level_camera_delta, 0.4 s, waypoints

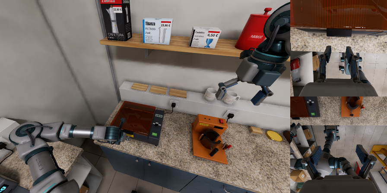R 299 249 264, 0 100 0, 97 0 -23, 96. L -141 696 373, 11 91 40, 96 0 -27, 44. Base. Camera 1739, 0 66 75, 100 0 0

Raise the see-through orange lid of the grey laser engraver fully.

R501500501 L505550515515500496500 B500500500
